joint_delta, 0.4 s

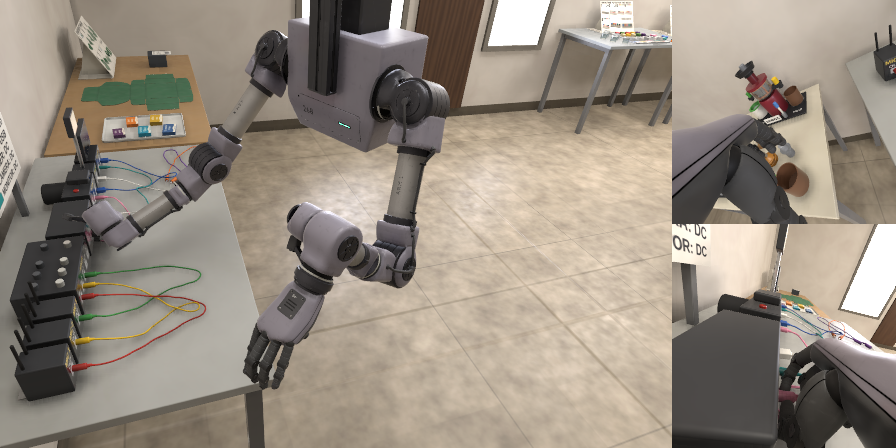R joints 30 11 37 -40 -84 144, 491 -537 27, 18 -38 -91, -69 -71 16, 0, tips 13 38 107, 22 57 108, 5 45 62, -12 43 56, -28 40 51. L joints 19 13 118 13 -99 6, 519 322 262, 0 0 -100, -100 0 0, 96, tips 15 12 123, 26 -106 124, 5 -106 125, -16 -106 122, -40 -102 103. Torso joints 585. Base. Camera 863 721 897, -62 -53 -57, -68 73 6

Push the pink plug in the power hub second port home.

R498500508500499496501t506516491i499484490m500500500r500499500l500500500 L502499498499500499500t500500500i500500500m500500500l500500500 B500500500
